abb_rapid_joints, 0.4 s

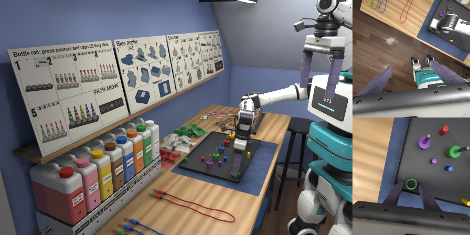R joints 73 16 -79 87 69 -96 95, 492 -50 912, 8 -4 -100, -47 -89 0, 52. L joints 148 35 -98 88 -41 115 -118, 331 173 1337, 0 0 -100, 0 -100 0, 128. Torso joints 406. Base. Camera 886 967 1548, -11 -93 -34, -99 12 0
T_ROB_R: MoveAbsJ [73.5,16.4,-78.8,86.7,68.7,-95.8,95.2], vmax, fine, tool0;
T_ROB_R: g_MoveTo 51.8;
T_ROB_L: MoveAbsJ [147.8,34.5,-97.7,88.2,-40.8,115.2,-118.0], vmax, fine, tool0;
T_ROB_L: g_MoveTo 128.0;
Set_torso [405.9];
Set_base [0.0,0.0,0.0];

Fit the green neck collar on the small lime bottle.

T_ROB_R: MoveAbsJ [73.0,16.6,-80.1,86.3,68.3,-94.1,95.2], vmax, fine, tool0;
Set_base [-0.3,-0.1,0.0];
